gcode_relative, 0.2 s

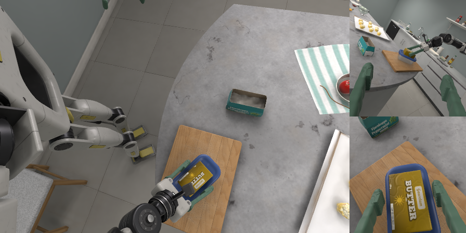R 361 -526 121, 61 15 -78, 24 -97 0, 90. L 433 107 278, 0 -99 -12, -92 -4 38, 124. Camera 382 -550 786, 2 34 -94, 88 -45 -15

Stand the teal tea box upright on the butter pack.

T1 G91 G1 X8.9 Y5.9 Z25.6 A0.0 B-0.1 C-1.0 S90.0
